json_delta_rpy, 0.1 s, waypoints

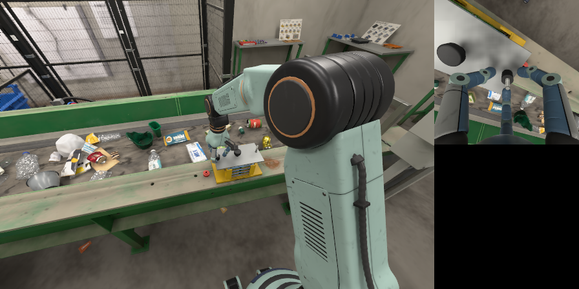R 489 90 117, 0 1 -100, 1 100 1, 44, tips 0 -30 146, 26 15 146, -26 15 146. Base. Camera 51 192 639, 69 -16 -71, -22 -97 0

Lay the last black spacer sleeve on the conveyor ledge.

{"arm": {"position": {"x": -0.7, "y": 0.3, "z": -3.0}, "rotation": {"roll": 0.0, "pitch": -0.2, "yaw": 0.5}, "thumb": {"thumb_x": 0.0, "thumb_y": -0.3, "thumb_z": 0.4}, "index": {"index_x": -0.3, "index_y": -0.1, "index_z": -0.1}, "middle": {"middle_x": -0.6, "middle_y": 0.5, "middle_z": 0.9}}, "base": {"forward": 0.1, "left": -0.1, "turn_left": 0.0}}
